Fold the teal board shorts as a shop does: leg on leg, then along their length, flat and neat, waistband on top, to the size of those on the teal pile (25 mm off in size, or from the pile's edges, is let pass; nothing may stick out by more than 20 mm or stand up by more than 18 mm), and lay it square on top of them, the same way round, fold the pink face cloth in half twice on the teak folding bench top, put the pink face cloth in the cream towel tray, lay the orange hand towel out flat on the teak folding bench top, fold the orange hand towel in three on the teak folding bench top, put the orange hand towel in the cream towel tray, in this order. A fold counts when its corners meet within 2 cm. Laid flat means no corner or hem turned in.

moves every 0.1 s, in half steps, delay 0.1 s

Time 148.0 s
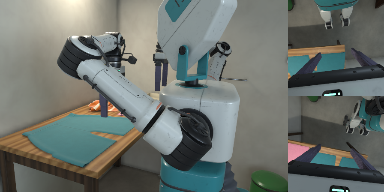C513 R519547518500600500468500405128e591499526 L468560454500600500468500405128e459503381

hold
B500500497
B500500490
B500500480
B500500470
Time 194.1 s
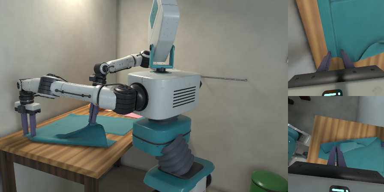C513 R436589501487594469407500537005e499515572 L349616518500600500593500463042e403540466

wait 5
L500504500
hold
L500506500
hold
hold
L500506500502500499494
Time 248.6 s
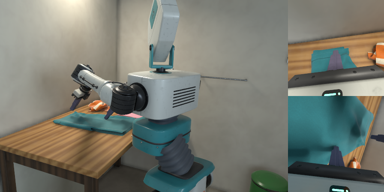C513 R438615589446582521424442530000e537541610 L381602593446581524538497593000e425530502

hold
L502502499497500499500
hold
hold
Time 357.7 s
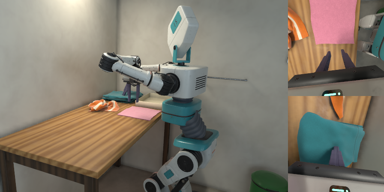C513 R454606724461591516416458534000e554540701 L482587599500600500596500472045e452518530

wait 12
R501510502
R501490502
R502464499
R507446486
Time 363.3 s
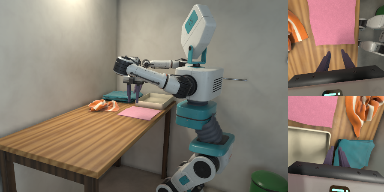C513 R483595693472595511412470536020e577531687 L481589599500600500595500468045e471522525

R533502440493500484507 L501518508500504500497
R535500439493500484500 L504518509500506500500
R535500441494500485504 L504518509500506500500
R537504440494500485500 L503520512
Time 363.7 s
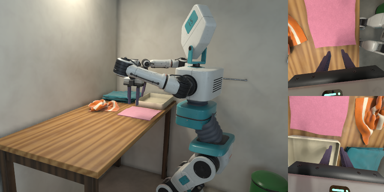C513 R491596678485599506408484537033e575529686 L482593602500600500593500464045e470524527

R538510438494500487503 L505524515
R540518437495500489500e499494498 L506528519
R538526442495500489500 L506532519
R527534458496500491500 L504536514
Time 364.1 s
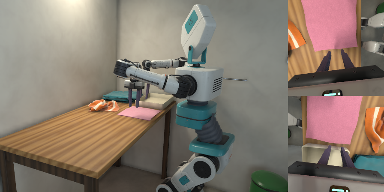C513 R500598664495600502407494538040e575528686 L483598605500600500593500463042e470526531

R517538475497500493500 L501540508
R510540487 L502538504
R504540494 L501534502
R501532497 L500526500
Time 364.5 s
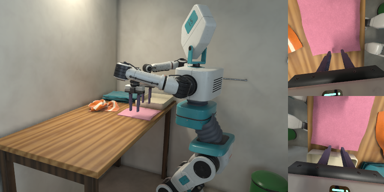C513 R504606658500600500407500538040e573531686 L483607607500600500593500463042e470530534

R500520500 L500518500
R503510501
hold
R500500500 L500500500
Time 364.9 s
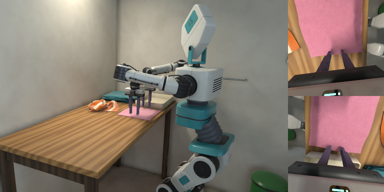C513 R504611657500600500407500538040e573533686 L483611607500600500593500463042e469532534

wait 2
R500502500 L500502500
R500506500 L500506500
R500512500 L500510500
R500514500 L500514500
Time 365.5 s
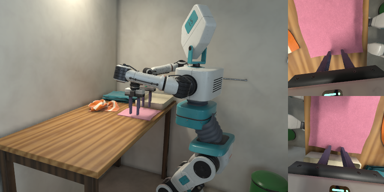C513 R504612657500600500407500538040e573534686 L483612607500600500593500463042e469532534

R500514500 L498516501
R500514500499498498500 L498516501
R500512500 L500510500
R501508502500500500500 L500506500
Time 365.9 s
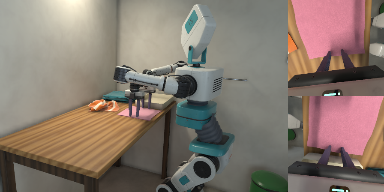C513 R504615657500600500407500537040e573535686 L483615607500600500593500463042e469534535

hold
R500500500
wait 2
L500502500
R500504500
L500504500
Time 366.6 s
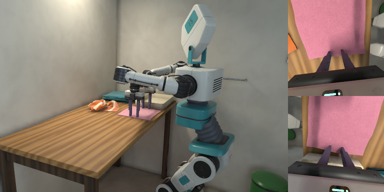C513 R505616657500600500407500537040e573536686 L483616607500600500593500463042e469535535

R500504500
R500504500
L500504500
R500506500500500500496 L500504500500502500495
L500504500
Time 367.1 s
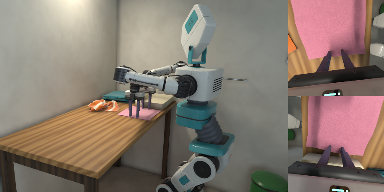C513 R505616657500600500407500537040e573536686 L483616607500600500593500463042e469535535

L500506500500500500495
hold
R500508500
hold
R502506499499500498495 L500504500500500500495
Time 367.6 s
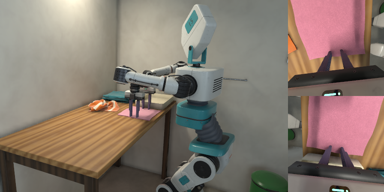C513 R504616657500600500407500537037e573536686 L483616607500600500593500462037e469535535

hold
hold
R500508500500500500500 L500506500
R500508500500500500495 L500506500499500498495
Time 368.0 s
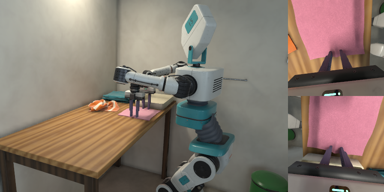C513 R504616657500600500407500537032e573536686 L483616607500600500593500462032e469535535

hold
L498504501500500500500
hold
R502506499499500498495 L498506501500500500496
hold
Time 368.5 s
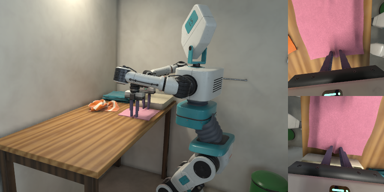C513 R504616657500600500407500537028e573536686 L483616607500600500593500462028e469535535

L499506498
hold
R503508501500500500496 L499506498500500500494
hold
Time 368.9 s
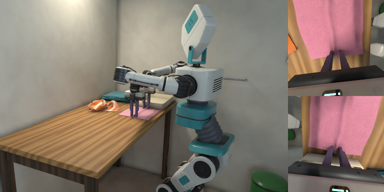C513 R504616657500600500407500537019e572536686 L483616607500600500593500462018e469535535

hold
hold
R501508502499500498494 L500508500500500500496
hold
hold
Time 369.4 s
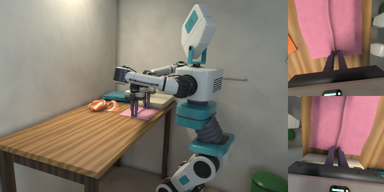C513 R504616657500600500407500537014e573536686 L483616607500600501593500462015e469535534

hold
R500508500500500500493 L500506500497500499493
R500508500500500500493 L500506500497500499493
L499508498500500500500
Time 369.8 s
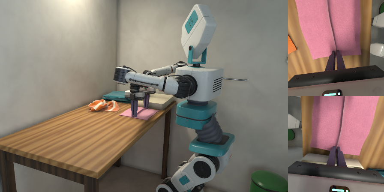C513 R504616657500600500407500537006e573536686 L483616607500600500592500462007e469535535

hold
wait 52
R500502500 L500504500
R500496500 L497498499
R498488501 L496490500
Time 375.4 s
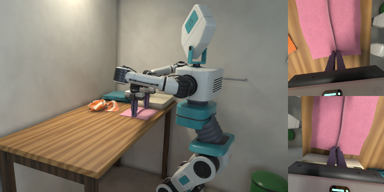C513 R504616657500600500407500537006e573536686 L483616607500600501593500462007e469535534

R496478502500500500490 L496478500497498499500
R493468503 L494468501
R491464504501502497500 L488462503
R486460502 L484460503
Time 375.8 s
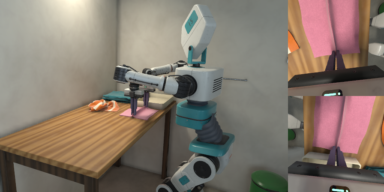C513 R504612657500600500407500537006e573534686 L483613607501600499593499463007e469533534

R480460504 L482462504
R478462505 L477462503
R476464504 L476464504
R474466505 L472466506
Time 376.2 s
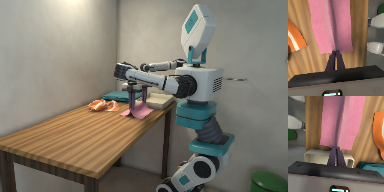C513 R500603658501600500407501538005e570531683 L478603608501600499593499463007e470530534

R472470506 L472468506
R470472506 L470472506
R468474507 L467476505
R466476506 L466478506
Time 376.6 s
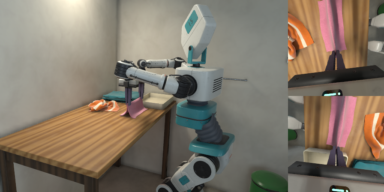C513 R493595659501600500407501538005e565528679 L472596609501600499593499463007e470527535

R464478507 L464478507
R462480508 L462480508
R462484508 L462482508
R466488508 L467486505
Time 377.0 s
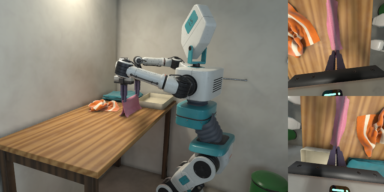C513 R485590661501600499407501538005e559527673 L464591611501600499593499463007e471526537

R472490506 L474490505
R480494504 L480494504
R488498503 L486498504
L494500501
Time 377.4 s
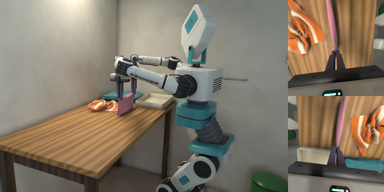C513 R479588662501600500407501538005e553527667 L458588612501600499593499463007e472526539

hold
hold
hold
hold
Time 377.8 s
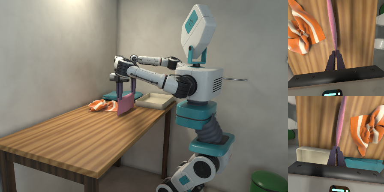C513 R479588663501600500407501538005e553528666 L457588612501600499593499463007e472526539

hold
hold
hold
hold
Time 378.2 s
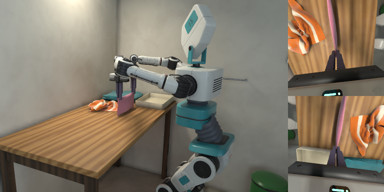C513 R479588663501600500407501538005e553528666 L457588612501600499593499463007e472526539

L502502499501500502500
R504504498501498502500 L504504498
R507508497502498504500 L505506498502500504500
R510510498502500505500 L509510496502500504500
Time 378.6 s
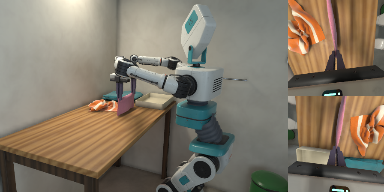C513 R479588662500600500407500537005e553528667 L457589612500600500593500463007e472526539

R512510497502500505500 L513512494502500505500
R515514494501500508500 L515514494503500507500
R516516493502500510500 L516514493504500509500
R519514494504500509500 L518514492504500509500
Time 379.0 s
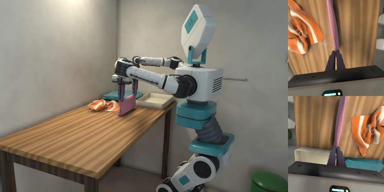C513 R481590662496600502407496537005e559528673 L460591611496600501593504463007e471526535

R519512494504500509500 L518514492505500511500e499490483
R518512492505500511500 L518514492503500512500
R518512492505500511500 L518512492503500512500
R518514492503500512500 L518512492504500509500
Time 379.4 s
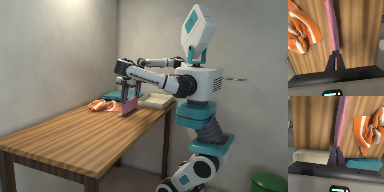C513 R486594660487599506408486537004e566527679 L464594610487599505592514463007e470525531

R519514494503500512500e530494520 L518512492504500509500
R519514494505500511500 L517514495505500511500
R516514493505500511500 L516514493505500511500
R516514493505500511500 L516514493505500511500
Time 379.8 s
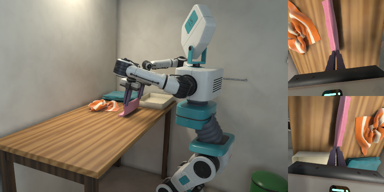C513 R489597658480598508410478536004e572527684 L468597608479598508590522464007e470525528

R517514495505500511500 L516516493505500511500
R517514495505500511500 L516516493505500511500
R516516493505500511500 L516516493503500512500
R516516493503500512500 L516516493503500512500
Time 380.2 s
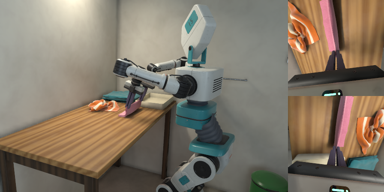C513 R493600657470595513412468535004e577527687 L472601606470595513588533465007e470525527

R517516495503500512500 L516516493505500511500
R517516495505500511500 L516516493505500511500
R517516495505500511500 L516516493502500510500
R516514493505500511500 L516514493502500510500
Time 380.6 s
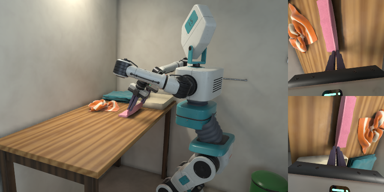C513 R497603655463592515415460534004e582529689 L475604605462591515585541466007e470525528

R517514495505500511500 L516514493505500511500e505494515
R516516493505500511500 L518514492505500511500e504498518
R516516493505500511500 L518514492505500511500
R517514495505500511500 L516516493505500511500
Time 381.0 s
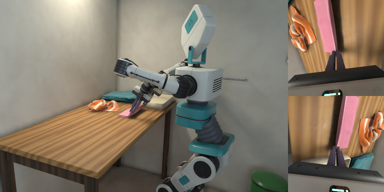C513 R500607654455587518419451532004e585531691 L479607604455587518581549467006e470525532

R517514495505500511500 L516514493503500512500
R517514495505500511500 L516514493503500512500
R517514495505500511500 L516514493505498511500
R516512493505500511500e506512504 L516514493504498509500
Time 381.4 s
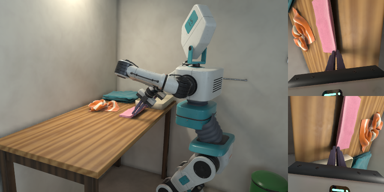C513 R504610652448583521423444530004e587535693 L483610602447582521576557469007e471527537

R515510494504500509500e503510503 L515510494503500507500
R511508495503500507500e504508505 L511508495503500507500
R507506497e500508500 L507506497
R504506498501500502500 L505504498499500503500
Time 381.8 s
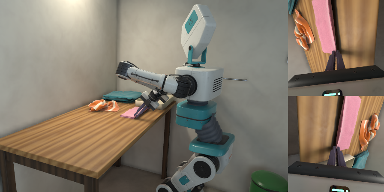C513 R508613651441577524428436528004e588537693 L486613601441577524572563472007e472530543

R502502499 L502502499
hold
hold
hold
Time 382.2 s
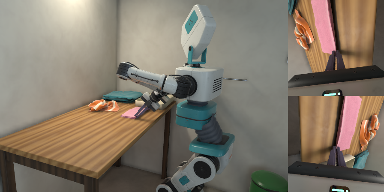C513 R509613650441577524429436528004e589538693 L487614600440577524571564471007e472530544

R496496502501500502511 L496496502501500502510
R493492503501500502521 L493492503501500502520
R491492504 L492492501
R493494503 L493494503
hold
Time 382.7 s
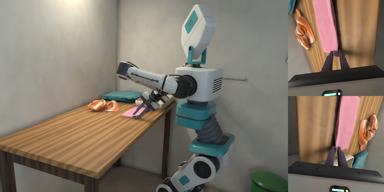C513 R508612651440576524429435528013e589538693 L486613601440576524571565472023e472529543

R500498500 L500498500
R509498496 L511496495
R520494491 L520494491
R526488489 L525488491
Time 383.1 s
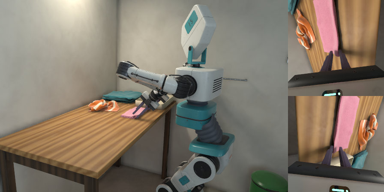C513 R508612651440576524429435528025e589537693 L486612601440576524571565472027e472529543

R524480490 L524482490
R518472492 L518474492e503478503
R512468497499500498503 L512468493499500498500e503472492
R502474499501498493500 L494466487498500495500
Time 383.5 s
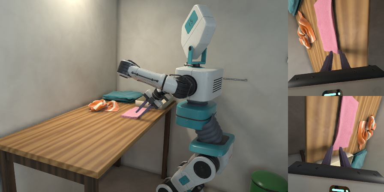C513 R513607649440576524429435528025e591535694 L491608599440576524571565472027e473527545

R493482499502494488504 L477470477495500489503
R488486498502490484500 L466474467495500483500
R488488498503488481507 L462478462494500481504
R485488500502486480500 L465484465495500483500
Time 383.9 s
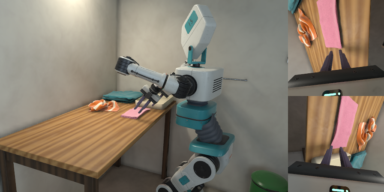C513 R512603648445581522423441524029e591530693 L487601594446582522576558470030e471522530

R482490499501484478503 L468488472494500485500
R485490500500482476500e480472485 L472490475494500487500
R485490500500482476503 L474490476495500489500
R484492498499482478500 L475490474495500489503
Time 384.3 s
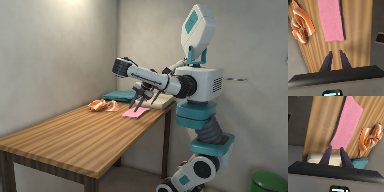C513 R509600648458589517412455513035e587524690 L480597587457588518582547467031e471523512

R484492498499482478503 L474492474494500487500
R485492500499480477500 L474492474494500487500
R485494500498480479503 L474492474494500487500
R486494497496482482500 L474492474495500489500e511500465
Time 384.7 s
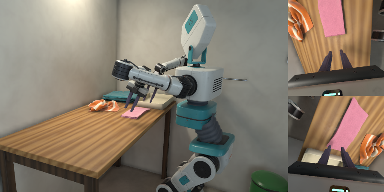C513 R505598648472595511404472500041e582522687 L474595581466593515586537465034e472524501

R488494498498484481500 L474492474495500489503
R489496500498486486500 L474492474494500487500
R489496500498490490500 L470492472494500487500
R496498500499494494500 L462490464493500484500
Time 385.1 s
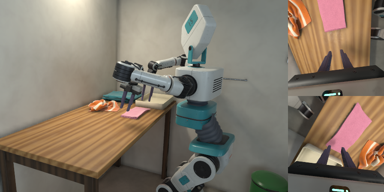C513 R502597648484599506402485488044e576522684 L468594575475596511589527464037e474525494

L454488455490498478504
L453488453490498478500
L457488457491500480500
L465490465491500484500
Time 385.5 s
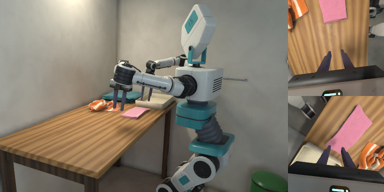C513 R502597648487599505402488485044e574522683 L460591567488599506592513463041e476528488

L473492473493500488500
L485496485
L495500493499500498500
L499500498
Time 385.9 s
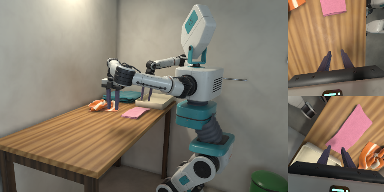C513 R502597648487599505402488485044e574522683 L453589560500600501593500463041e476529488

hold
hold
R497500499500498500500
R496500495499494498503
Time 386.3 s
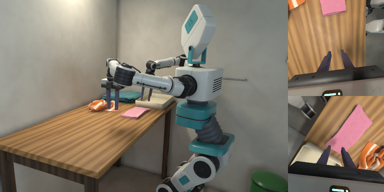C513 R502597648487599505402488486044e574522683 L453589560500600501593500463041e476529488

R493500490499488498500
R489502485501482497505
R486502482500476496500
R484502479500472496500
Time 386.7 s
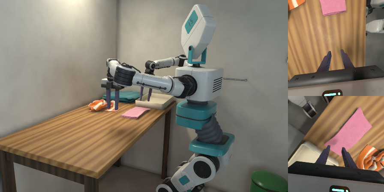C513 R500597646487599504403489479050e572523682 L453589560500600501593500463041e476529488

R484504479500472496500
R484506479502470495505
R482508479502470495500
R482508479500470496500
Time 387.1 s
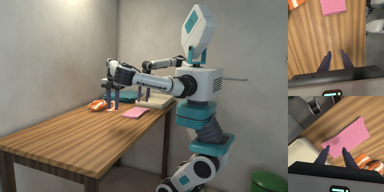C513 R497598641491600502411493456054e566525679 L453589560500600501593500463041e476529488

R485508480500470496500
R486508482502470495504
R486510482502468495500
R488512481500468496500
